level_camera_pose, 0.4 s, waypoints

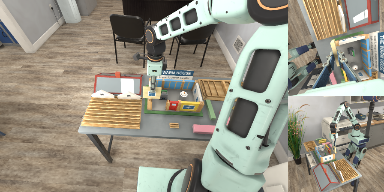R 44 518 471, 0 100 0, 6 0 100, 13. Base. Camera 729, 0 78 63, 100 0 0
R511630368500600500506500600013 B500500500

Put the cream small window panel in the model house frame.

R523634369500600500506500600000
